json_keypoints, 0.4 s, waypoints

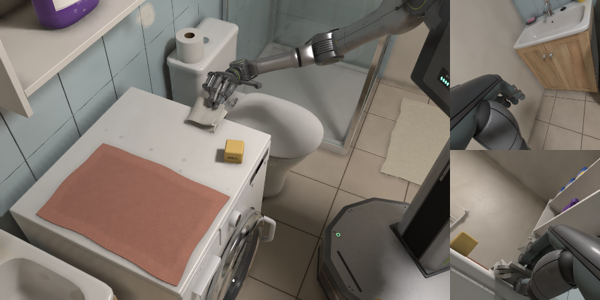R 637 -457 27, 67 65 -37, 27 26 93, 12, tips 18 39 149, 29 68 150, 8 69 150, -11 48 79, -25 47 71. L 688 495 165, 0 0 -100, -100 0 0, 114, tips 18 13 147, 25 -124 148, 5 -124 149, -15 -125 145, -33 -123 122. Camera 957 555 992, -22 -63 -75, -95 33 1
{"right": {"points": [557.1, -534.2, 71.2, 632.9, -460.8, 11.9, 641.5, -452.7, 41.4], "thumb": [17.9, 38.8, 149.2], "index": [29.3, 67.8, 150.1], "middle": [8.1, 68.8, 149.9], "ring": [-11.4, 47.8, 78.7], "little": [-25.4, 46.7, 70.9]}, "left": {"points": [688.5, 495.1, 285.3, 621.2, 495.1, 165.5, 755.4, 495.1, 165.2], "thumb": [17.9, 12.6, 147.0], "index": [25.1, -124.1, 148.4], "middle": [4.8, -124.5, 149.1], "ring": [-14.9, -125.3, 144.6], "little": [-33.4, -122.9, 122.4]}}

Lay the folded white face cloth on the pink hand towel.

{"right": {"points": [559.0, -531.8, 110.7, 634.6, -458.5, 52.2, 640.7, -452.7, 70.8], "thumb": [18.0, 42.2, 147.9], "index": [28.3, 65.8, 149.1], "middle": [7.1, 59.0, 149.2], "ring": [-11.5, 47.8, 78.8], "little": [-25.2, 46.8, 71.0]}, "left": {"points": [688.6, 495.2, 285.2, 621.4, 495.3, 165.3, 755.6, 495.3, 165.1]}}
